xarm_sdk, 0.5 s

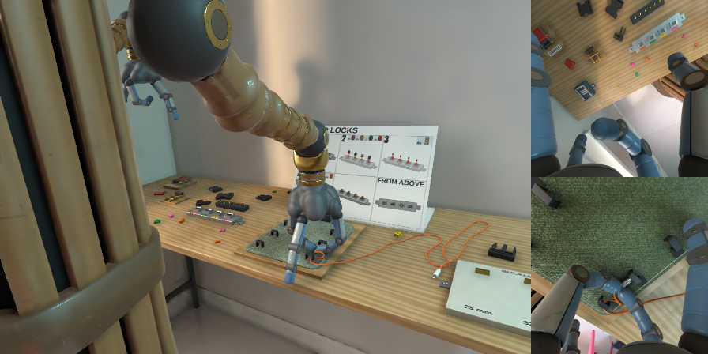R 389 -259 15, 5 -1 -100, -25 -97 0, 1, tips 0 -10 162, 129 0 170, 0 10 162, -129 0 170. L 578 341 344, 0 0 -100, 0 -100 0, 195, tips 0 110 179, 144 0 159, 0 -110 179, 26 0 114. Base. Camera -325 -431 419, 89 36 -27, 36 -93 -8
right.set_servo_cartesian([389.5, -259.1, 15.3, -179.9, -2.7, -14.2])
right.set_gripper_position(2)
right.move_thumb(0.0, -10.0, 162.2)
right.move_index(129.1, 0.0, 169.9)
right.move_middle(0.2, 10.1, 162.2)
right.move_ring(-129.1, -0.2, 169.8)
left.set_servo_cartesian([577.6, 341.2, 343.6, 179.9, 0.1, 0.0])
left.set_gripper_position(850)
left.move_thumb(0.0, 110.0, 178.8)
left.move_index(144.4, 0.0, 159.1)
left.move_middle(0.0, -109.9, 178.8)
left.move_ring(26.0, 0.0, 113.9)
base.move(0.0, 0.0, 0.0)

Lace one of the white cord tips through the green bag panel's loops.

right.set_servo_cartesian([397.2, -260.3, 15.4, -179.9, -2.8, -14.2])
right.set_gripper_position(0)
right.move_thumb(0.0, -8.0, 160.5)
right.move_index(129.2, 0.0, 169.4)
right.move_middle(-0.5, 8.3, 161.1)
right.move_ring(-128.9, -0.2, 169.9)
left.set_servo_cartesian([577.6, 341.4, 343.6, 179.9, 0.1, 0.0])
left.move_thumb(0.0, 109.8, 178.8)
left.move_index(146.4, 0.0, 157.6)
left.move_ring(26.1, 0.0, 113.6)
base.move(0.0, 0.1, 0.0)
